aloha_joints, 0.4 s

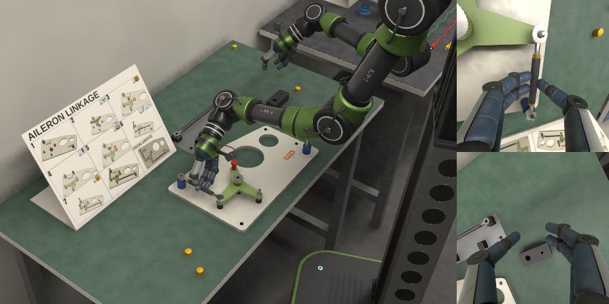R joints 35 -16 108 49 -69 82, 438 -363 117, 38 -15 -91, -66 -73 -15, 40, tips 0 -29 145, 12 28 147, -12 28 146. L joints -21 12 66 -62 -86 -83, 533 202 55, 7 36 -93, 37 86 36, 7, tips 0 14 145, 12 -10 146, -12 -10 146. Torso joints 845. Base. Camera 196 1390 1270, 16 -73 -66, -97 -24 2
[-0.372, 0.205, 1.150, -1.075, -1.494, -1.442, 0.06, 0.000, 0.014, 0.145, 0.012, -0.010, 0.146, -0.012, -0.010, 0.146, 0.615, -0.278, 1.884, 0.850, -1.204, 1.424, 0.32, 0.000, -0.029, 0.145, 0.012, 0.028, 0.147, -0.012, 0.028, 0.146, 0.845, 0.000, 0.000, 0.000]

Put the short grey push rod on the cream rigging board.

[-0.377, 0.185, 1.231, -1.063, -1.502, -1.494, 0.08, 0.000, 0.016, 0.145, 0.012, -0.013, 0.147, -0.012, -0.013, 0.146, 0.615, -0.278, 1.884, 0.850, -1.204, 1.424, 0.32, 0.000, -0.029, 0.145, 0.012, 0.028, 0.146, -0.012, 0.028, 0.146, 0.845, 0.000, 0.000, 0.000]
